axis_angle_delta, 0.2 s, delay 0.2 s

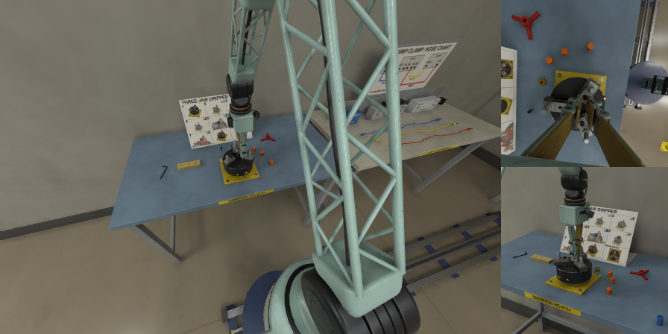R 688 62 147, 0 0 -100, -100 2 0, 12. Camera 56 190 745, 65 -17 -74, -26 -97 0

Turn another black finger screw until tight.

position: 0.6 -0.2 0.0; rotation: 0.00 0.00 -1.00 37.2; gripper: 0.0
